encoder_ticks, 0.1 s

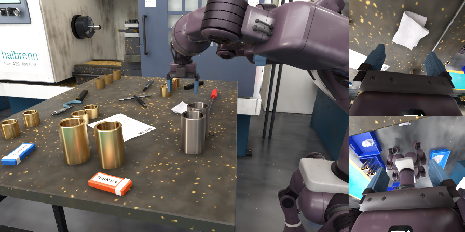R joints 111 47 -37 142 -69 115 -58, 452 -78 199, 0 0 -100, 0 -100 0, 94. L joints 140 52 -101 94 107 -73 -23, 737 40 99, 0 -1 -100, -100 0 0, 94. Torso joints 81. Camera 548 982 373, 22 -90 -38, -97 -23 -1
3308,2579,1622,3659,1268,3362,1385,94,3639,2635,898,3117,3267,1217,1792,94,81

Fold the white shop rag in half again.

3308,2579,1621,3658,1268,3361,1385,94,3632,2639,897,3123,3260,1222,1777,54,81
